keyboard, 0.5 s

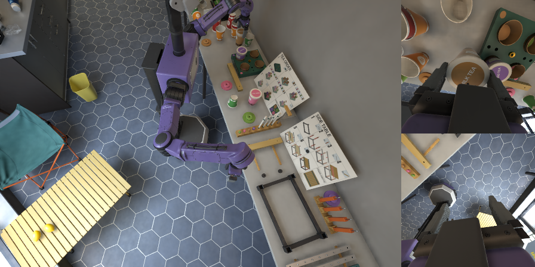R 141 832 195, 0 100 0, -17 0 -99, 94. L 339 1060 1402, 0 100 0, 35 0 -94, 91. Base. Camera 1264, 0 91 41, 100 0 0

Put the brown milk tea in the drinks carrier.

L> d71 r35 s46 x8
